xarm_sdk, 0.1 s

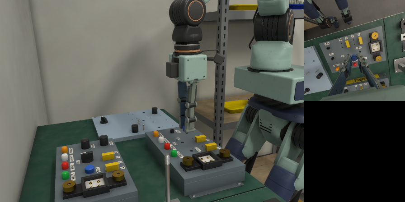R 423 135 103, 0 -1 -100, 1 100 -1, 20. Base. Camera 713 704 348, -31 -91 -28, -94 33 -3
arm.set_servo_cartesian([423.2, 134.8, 102.7, -179.6, -0.2, 179.7])
arm.set_gripper_position(125)
base.move(0.0, 0.0, 0.0)

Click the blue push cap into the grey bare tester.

arm.set_servo_cartesian([421.9, 157.4, 86.7, -180.1, -0.1, 179.7])
arm.set_gripper_position(0)
base.move(-0.1, 0.1, 0.0)
